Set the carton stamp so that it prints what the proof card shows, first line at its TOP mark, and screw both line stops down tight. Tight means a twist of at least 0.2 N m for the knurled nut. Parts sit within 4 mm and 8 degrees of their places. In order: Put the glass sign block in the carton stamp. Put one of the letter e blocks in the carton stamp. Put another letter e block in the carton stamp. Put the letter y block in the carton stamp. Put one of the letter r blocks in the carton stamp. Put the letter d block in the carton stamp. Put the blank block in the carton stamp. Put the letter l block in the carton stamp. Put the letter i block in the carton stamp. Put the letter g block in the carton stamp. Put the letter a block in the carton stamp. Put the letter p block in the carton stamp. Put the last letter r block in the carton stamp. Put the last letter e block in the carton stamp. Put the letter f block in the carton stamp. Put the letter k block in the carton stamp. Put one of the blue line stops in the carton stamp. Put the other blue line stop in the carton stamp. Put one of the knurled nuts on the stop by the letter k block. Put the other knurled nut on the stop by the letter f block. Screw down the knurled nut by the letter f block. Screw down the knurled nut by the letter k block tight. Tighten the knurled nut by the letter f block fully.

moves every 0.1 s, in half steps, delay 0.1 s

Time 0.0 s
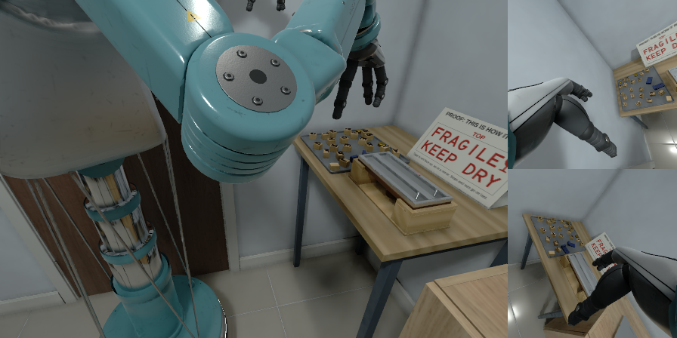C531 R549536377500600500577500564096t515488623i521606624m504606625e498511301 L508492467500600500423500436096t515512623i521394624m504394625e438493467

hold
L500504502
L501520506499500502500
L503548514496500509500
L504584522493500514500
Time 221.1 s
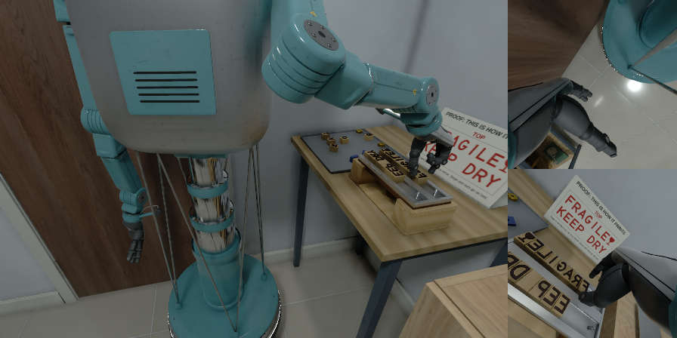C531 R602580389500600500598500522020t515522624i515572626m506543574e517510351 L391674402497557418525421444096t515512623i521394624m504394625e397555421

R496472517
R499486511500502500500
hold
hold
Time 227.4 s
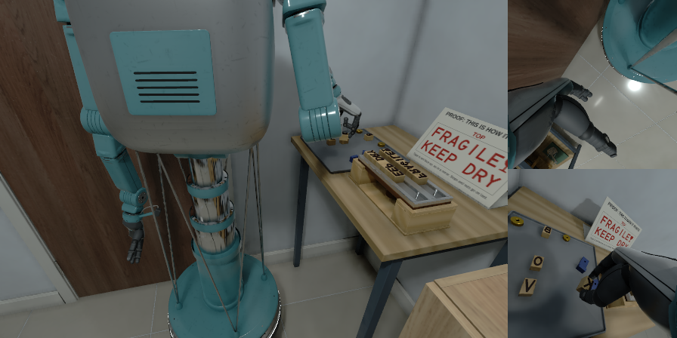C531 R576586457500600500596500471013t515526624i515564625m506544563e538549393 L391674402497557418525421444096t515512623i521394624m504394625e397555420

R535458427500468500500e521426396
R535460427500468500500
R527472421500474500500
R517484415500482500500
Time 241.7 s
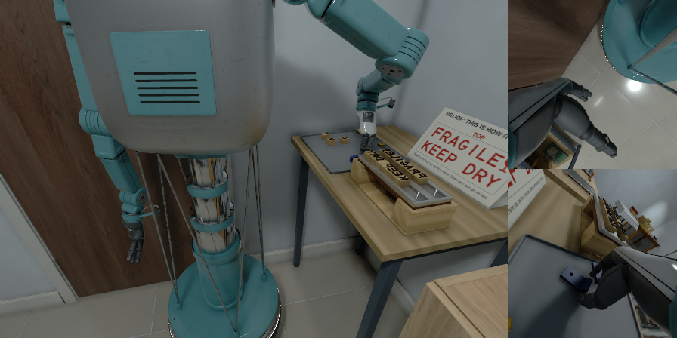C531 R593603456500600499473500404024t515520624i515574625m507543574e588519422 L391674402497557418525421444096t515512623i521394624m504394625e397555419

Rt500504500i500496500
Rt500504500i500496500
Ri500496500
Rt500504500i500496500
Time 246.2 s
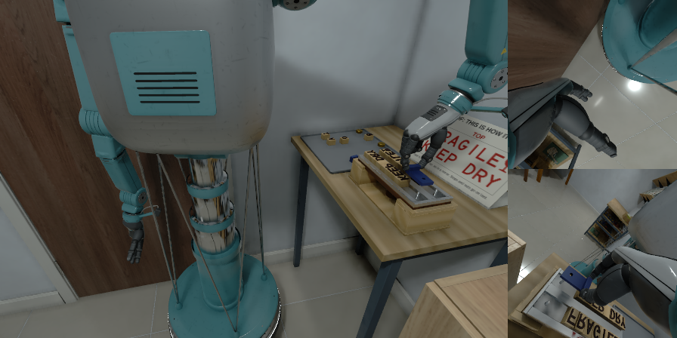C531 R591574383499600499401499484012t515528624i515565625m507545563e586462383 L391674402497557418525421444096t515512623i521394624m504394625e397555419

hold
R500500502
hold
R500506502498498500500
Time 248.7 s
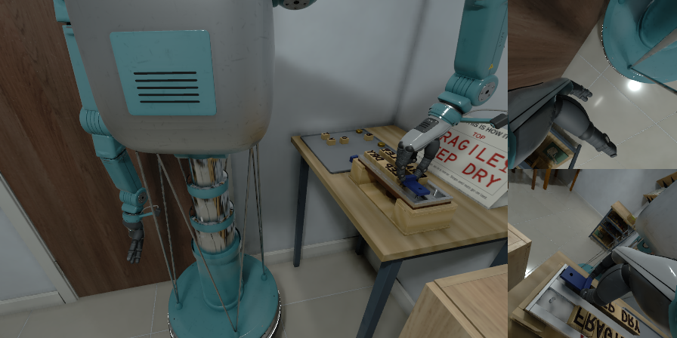C531 R590581383501600493402499480012t515528624i515565625m507545563e589469385 L391674402497557418525421444096t515512623i521394624m504394625e397555420

R500508500
R500510500
R500508500
R500506500
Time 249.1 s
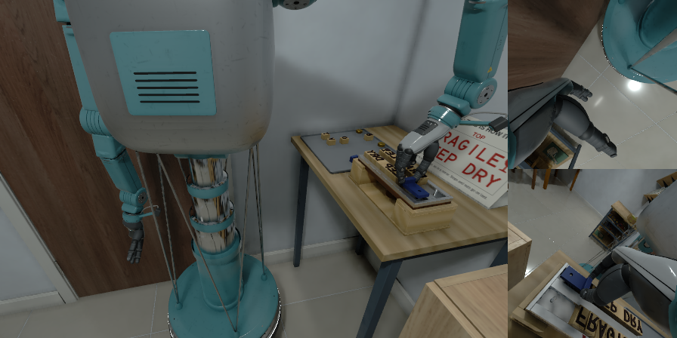C531 R590582382500600493402499480012t515528624i515565625m507545563e589470386 L391674402497557418525421444096t515512623i521394624m504394625e397555420

R500506500
R500508500e498512492
R500508502
R500506500e495512489
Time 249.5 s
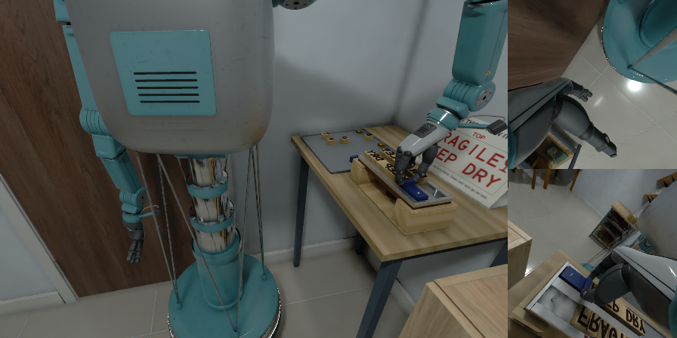C531 R590584383500600493402499480012t515528624i515565625m507545563e589471385 L391674401497557418525421444096t515512623i521394624m504394625e397555420

R500504500 Le500500498
R500504500
hold
hold
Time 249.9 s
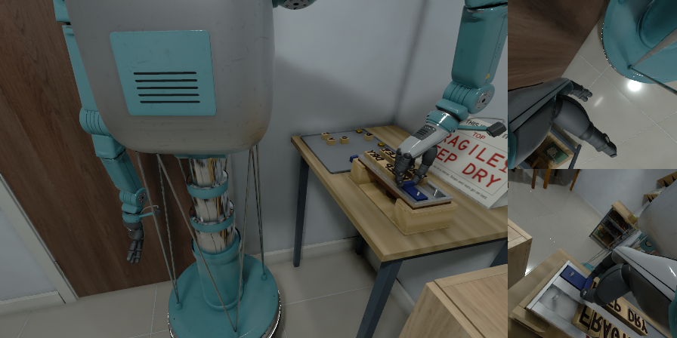C531 R590585383500600493402499480012t515528624i515565625m507545563e589473384 L391674401497557418525421444096t515512623i521394624m504394625e397555420

hold
Rt501510497i502490497
Rt500501500i500499500
Rt500499500i500501500
Rt500498500i500501500
Rt500498500i500502500
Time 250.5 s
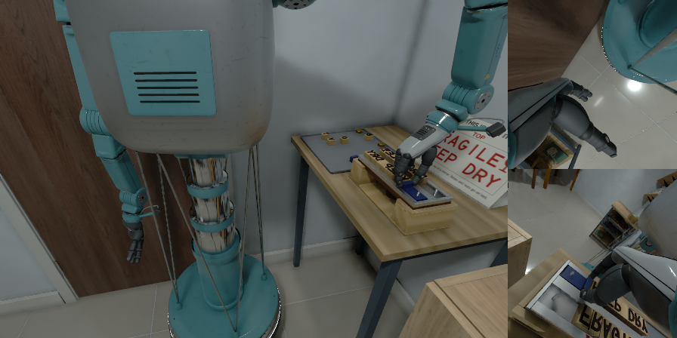C531 R590585383501600493402499480014t515527624i515567625m507545563e589473384 L391674402497557418525421444096t515512623i521394624m504394625e397555420

Rt500497500i500502500
Rt500497500i500503500
Rt500497500i500501500
hold
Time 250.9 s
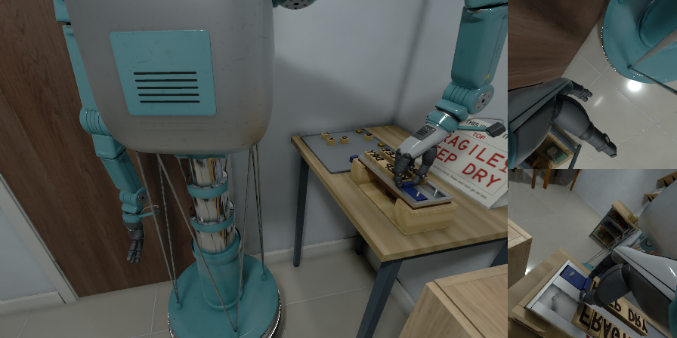C531 R590585383501600493402499480018t515524624i515569625m507545563e589473384 L391674402497557418525421444096t515512623i521394624m504394625e397555420

hold
Rt501500500
Rt500501500
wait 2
R500490500
R500480500
R500472500t500499500i500501500m500499504
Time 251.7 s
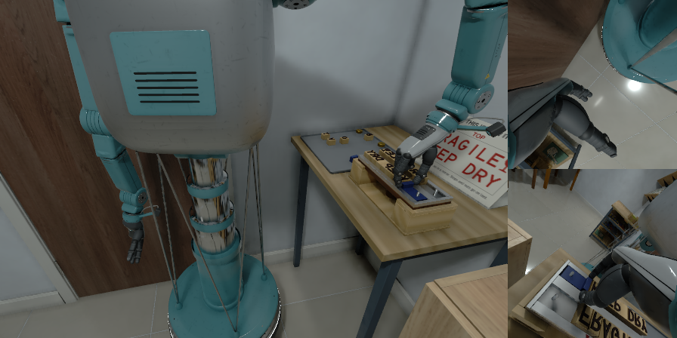C531 R591584383501600493402499480019t515524624i515569625m507545563e588472384 L391674402497557418525421444096t515512623i521394624m504394625e397555420

R500468500m500499506
R498466507507500502500
R499466511513500501500m500500506
R498478509m500499505
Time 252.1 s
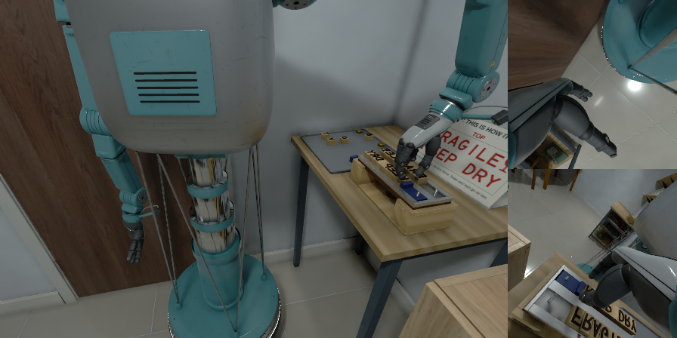C531 R590578383500600495402499480019t515523624i515570625m507544568e586467381 L391674402497557418525421444096t515512623i521394624m504394625e397555420

hold
Rm499500502
Rm499500502
hold
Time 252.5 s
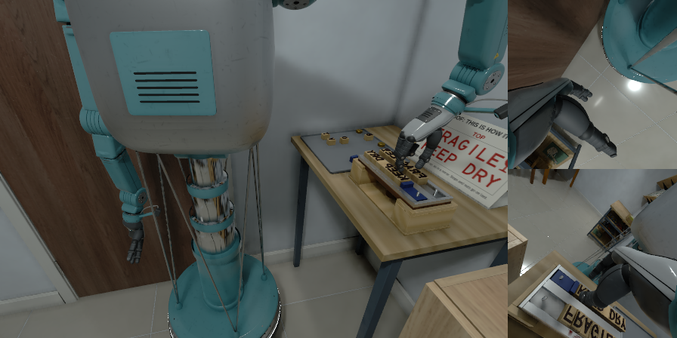C531 R590575385500600499402500480019t515523624i515571625m507543573e584465379 L391674402497557418525421444096t515512623i521394624m504394625e397555420

Rm500500501
hold
R498502500
hold
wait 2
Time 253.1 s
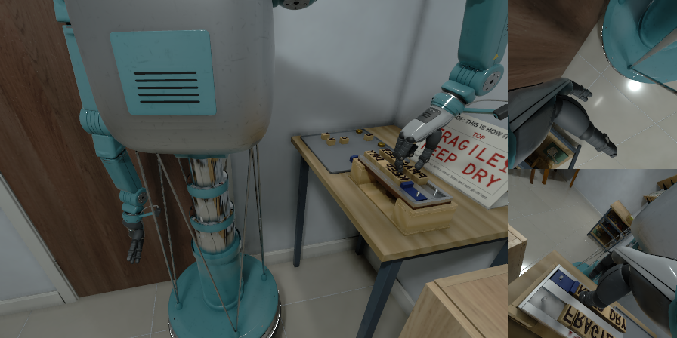C531 R590575385500600499402500480019t515523624i515571625m506543574e584465379 L391674402497557418525421444096t515512623i521394624m504394625e397555420

R497500536502496500500t500495500i500505500
R492500574502492501500
R491500593500492500500
R491500593500492500500
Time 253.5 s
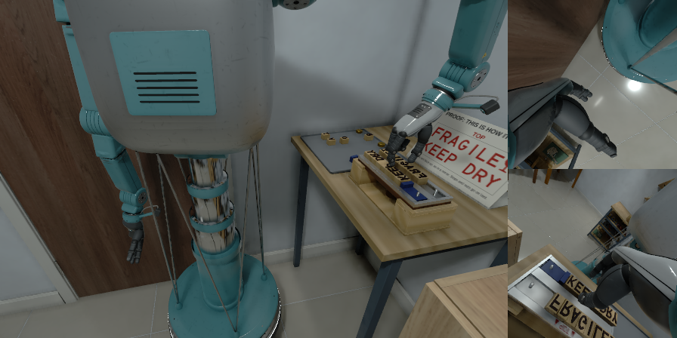C531 R589575395500600500403500476025t515519624i515575625m506543574e586466382 L391674401497557418525421444096t515512623i521394624m504394625e397555420

R488500592500492500500
R487500592500492500500
R489502594500492500500
R491504593500492500500
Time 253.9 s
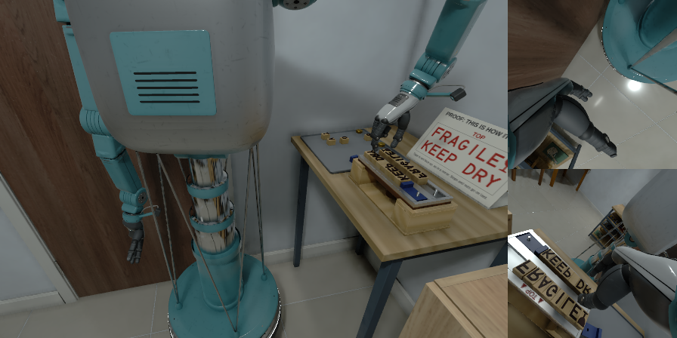C531 R586575415500600499405500470026t515518624i515576625m506543574e591468390 L391674402497557418525421444096t515512623i521394624m504394625e397555420

R491504593502492501500
R491504593502492500500
R490508589500492500500
R488518584500492500500
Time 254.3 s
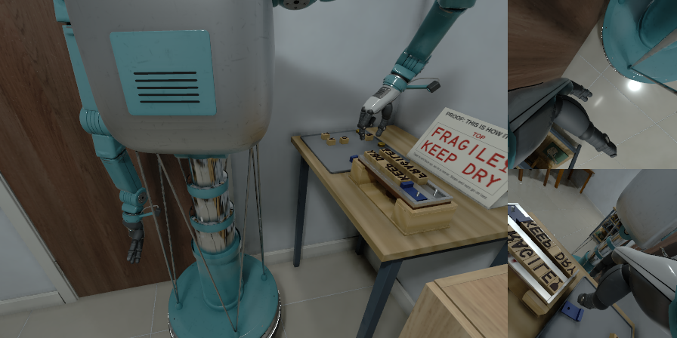C531 R584576434500600500407500464026t515518624i515576625m506543574e596474401 L391674402497557418525421444096t515512623i521394624m504394625e397555420

R490544565502494500500
R493568543
R496576526500498500500
R498568517
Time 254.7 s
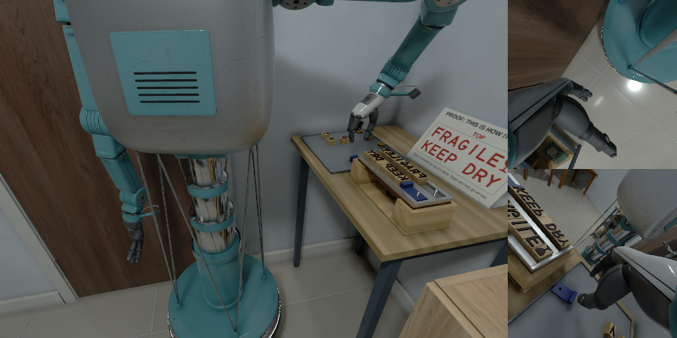C531 R582587447500600500408500461026t515518624i515576625m506543574e598483415 L391674402497557418525421444096t515512623i521394624m504394625e397555420

R500552508
R502536501
R502520500
hold
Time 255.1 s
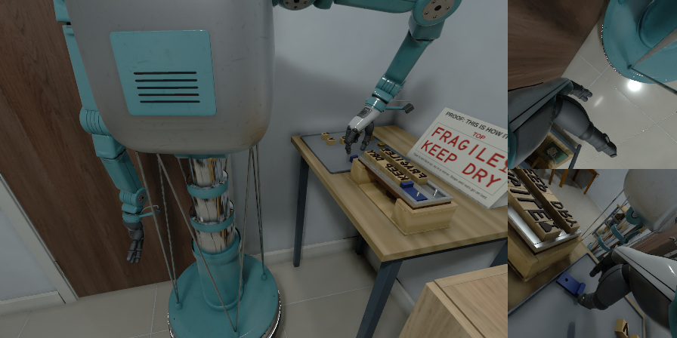C531 R582597448500600499408499461026t515518624i515576625m506543574e598490424 L391674402497557418525421444096t515512623i521394624m504394625e397555420

hold
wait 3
R502498500
hold
hold
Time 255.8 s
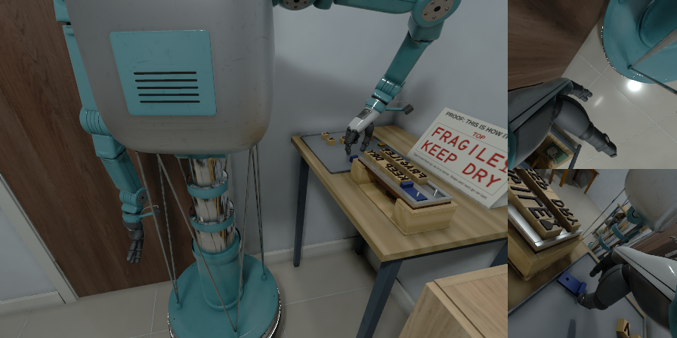C531 R583597448500600499408500461026t515518624i515576625m506543574e598490424 L391674402497557418525421444096t515512623i521394624m504394625e397555420

hold
R499508504
R499514504
R499520504
R500522502
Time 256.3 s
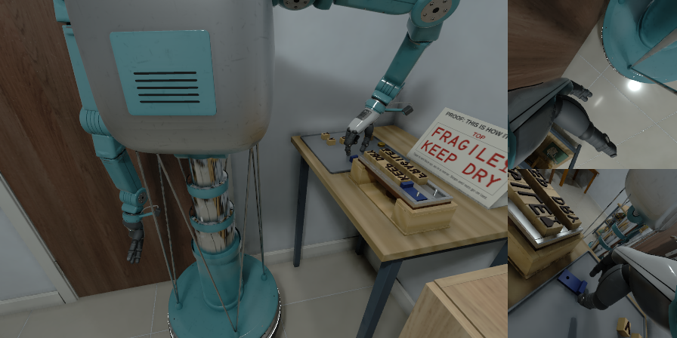C531 R582599449500600500408500461026t515518624i515576625m506543574e598491426 L391674402497557418525421444096t515512623i521394624m504394625e397555420

R500520500
R498514500
R500510500
R500508500
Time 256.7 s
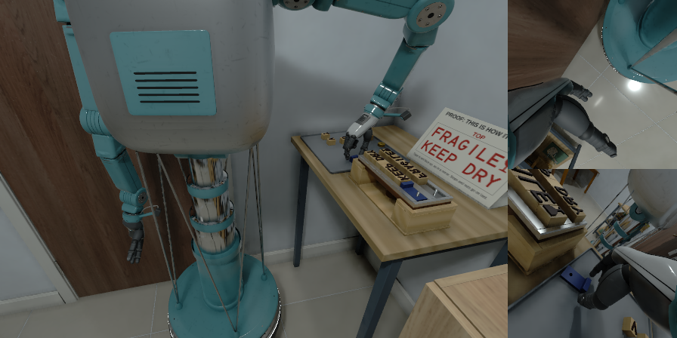C531 R582603449500600500408500461026t515518624i515576625m506543574e597494428 L391674402497557418525421444096t515512623i521394624m504394625e397555420

hold
hold
hold
Rt500505500i500495500
hold
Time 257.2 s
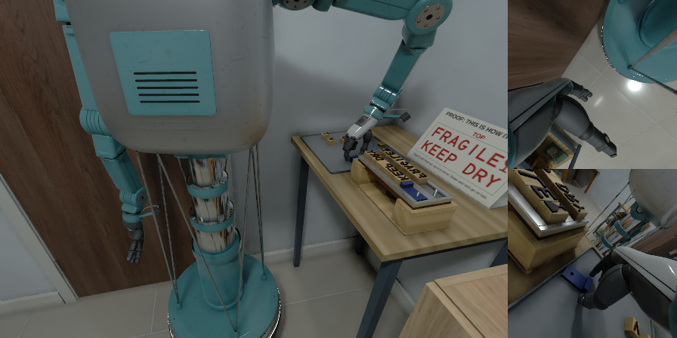C531 R582604449500600500408500461026t515518624i515576625m506543574e597495429 L391674402497557418525421444096t515512623i521394624m504394625e397555420

Ri500495500
Rt500504500i500495500
Rt500504500i500495500
Ri500495500
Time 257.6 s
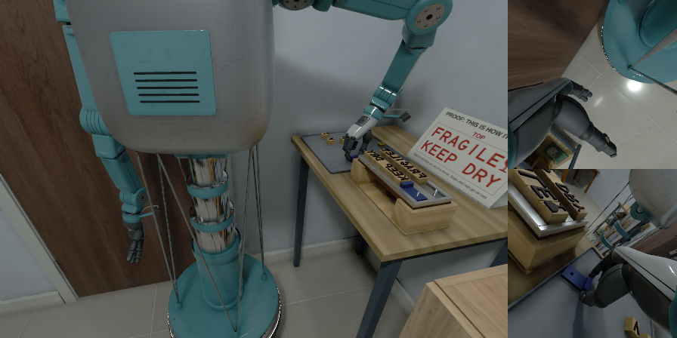C531 R582604449500600500408500461018t515524624i515570625m506543574e597495429 L391674402497557418525421444096t515512623i521394624m504394625e397555420

Rt500504500i500495500
Rt500504500i500495500
Rt500502499i500496499
Rt501510497i501489496m500500498
Rt502518495i503482494m500500497
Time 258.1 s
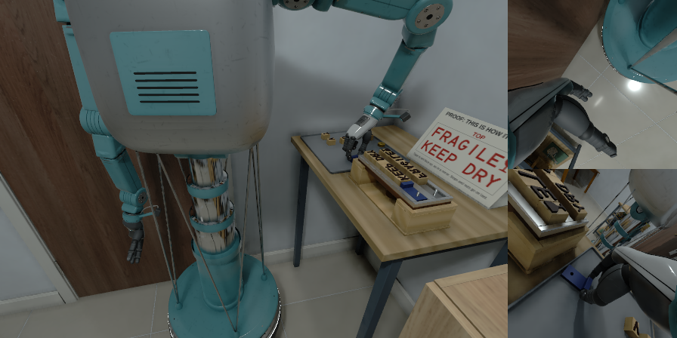C531 R582604449500600500408500461014t515526624i515566626m506543574e597495429 L391674402497557418525421444096t515512623i521394624m504394625e397555420

Rt502521494i503481493m500500497
Rm500500497
R500496500i503481494m500500497
R500492500m500500497
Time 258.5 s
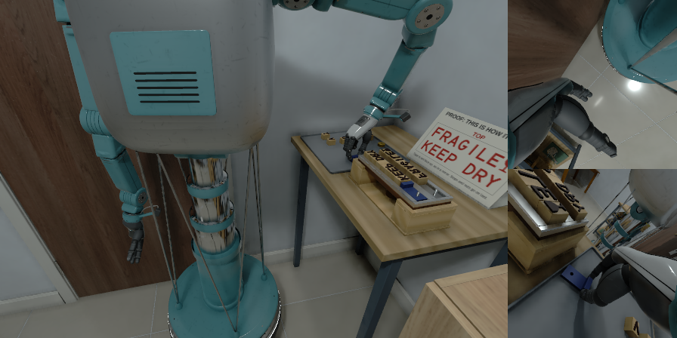C531 R582604449500600500408500461012t515527624i515564625m506544570e597495429 L391674402497557418525421444096t515512623i521394624m504394625e397555420

R500484500m500500497
R500476500
R500460500m500500497
R500440500498500500500
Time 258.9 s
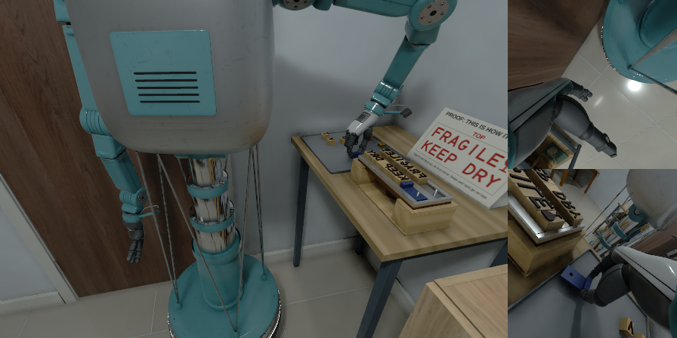C531 R583599449500600500408500461012t515527624i516564625m506544567e597492427 L391674402497557418525421444096t515512623i521394624m504394625e397555420

R498426500496500499500m500500497
R498422500
R501424496496500501500
R505428486496500501500m500501498
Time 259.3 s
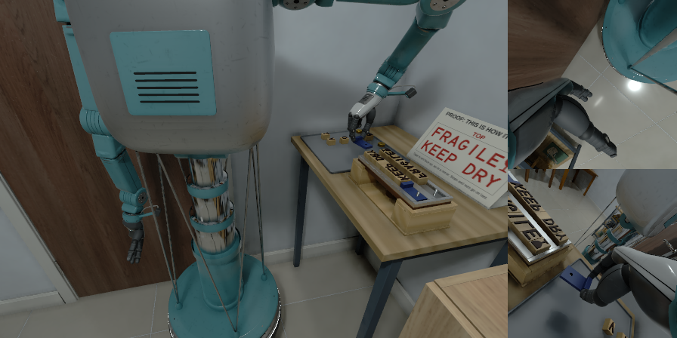C531 R582584449501600498408500461012t515527624i516564625m506544564e598485418 L391674402497557418525421444096t515512623i521394624m504394625e397555420

R510448468496502501500e495474450
R517476444498506500500 Le500500500
R521494429498506500500
R523498422498506500500
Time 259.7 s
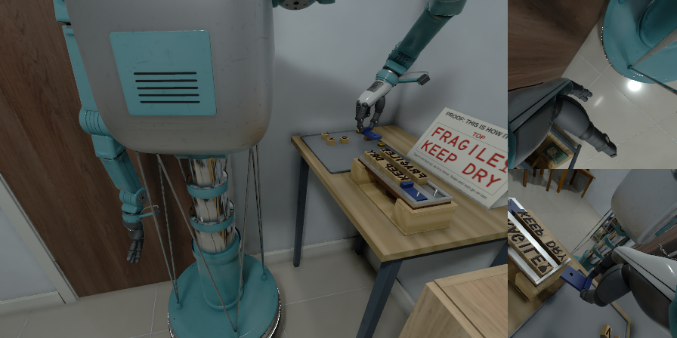C531 R585575440501600496407499463012t515527624i516564625m506545562e597478408 L391674402497557418525421444096t515512623i521394624m504394625e397555419

R524498424498506500500
R522500424498508499500e486482454
R522500426500506498500
R524500426500506500500
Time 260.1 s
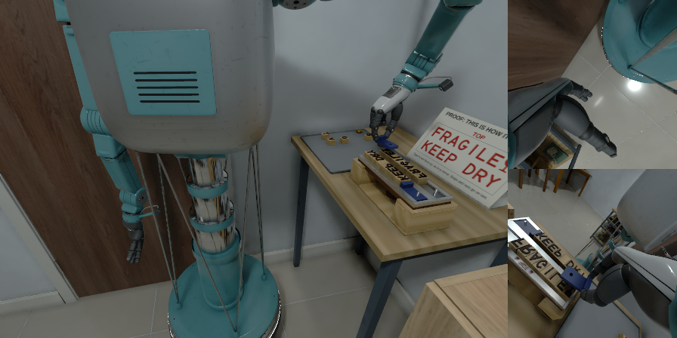C531 R590574424501600495405499468012t515527624i516564625m506545562e595473398 L391674402497557418525421444096t515512623i521394624m504394625e397555420

R524498426498506500500t503520494
R524498426498506499500
R522500426500506498500
R524500426500508498500
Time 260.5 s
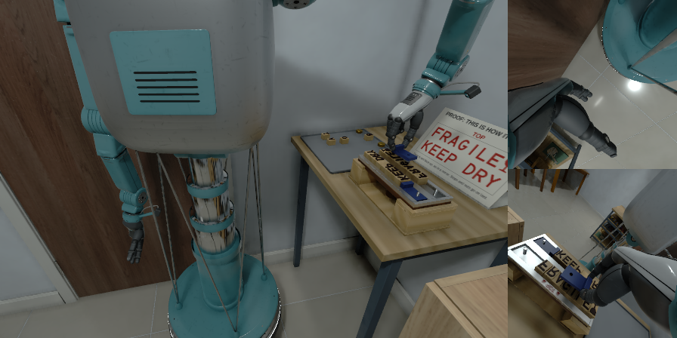C531 R595574408501600494404499472012t515527624i516564625m506545562e592470391 L391674402497557418525421444096t515512623i521394624m504394625e398555421

R524500426
R522500426498506500500
R521500430498506500500
R519504437498506499500
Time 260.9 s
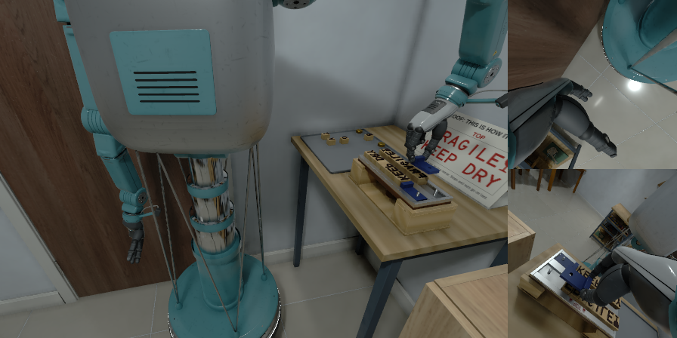C531 R600574392501600494403499477012t515527624i516564625m506545562e589469386 L391674402497557418525421444096t515512623i521394624m504394625e398555421

R513510453500504498500
R506518476
R503520495
R500516502
